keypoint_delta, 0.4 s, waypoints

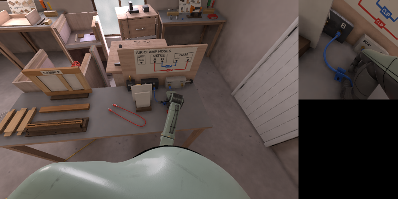R 155 801 565, 0 100 4, 8 -4 100, 15, tips 22 32 130, 23 80 131, 8 52 88, -13 48 79. Base. Head 28 53. Camera 1601, 0 80 60, 100 0 0

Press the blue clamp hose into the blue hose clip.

R500499499500499495500499504t500500499i500500500m500500501r500500500 B500500500
